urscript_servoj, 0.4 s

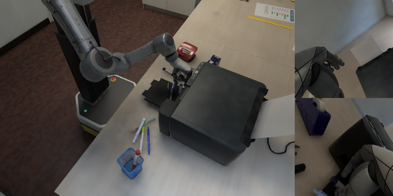R joints 47 29 -84 97 8 -76 74, 602 -57 69, 7 -25 -97, 97 25 0, 16, tips 15 28 134, 16 73 135, 7 47 80, -11 43 71. L joints 103 37 -66 78 -108 88 -118, 674 -22 564, 0 0 -100, -100 0 0, 104, tips 9 10 133, 25 -112 135, 6 -113 135, -11 -113 131. Torso joints 829. Camera 777 -737 829, -29 54 -79, 88 48 0
servoj([0.8120, 0.5038, -1.4594, 1.6902, 0.1471, -1.3201, 1.2828]) # right
rq_move(217) # right
set_thumb([0.015, 0.028, 0.134]) # right
set_index([0.016, 0.073, 0.135]) # right
set_middle([0.007, 0.047, 0.080]) # right
set_ring([-0.011, 0.043, 0.071]) # right
servoj([1.8009, 0.6494, -1.1557, 1.3663, -1.8830, 1.5301, -2.0544]) # left
rq_move(0) # left
set_thumb([0.009, 0.010, 0.133]) # left
set_index([0.025, -0.112, 0.135]) # left
set_middle([0.006, -0.113, 0.135]) # left
set_ring([-0.011, -0.113, 0.131]) # left
set_torso([0.829])

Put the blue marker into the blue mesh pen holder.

servoj([0.7879, 0.4904, -1.4685, 1.6270, 0.1097, -1.2647, 1.2923]) # right
set_index([0.016, 0.072, 0.135]) # right
set_middle([0.007, 0.048, 0.079]) # right
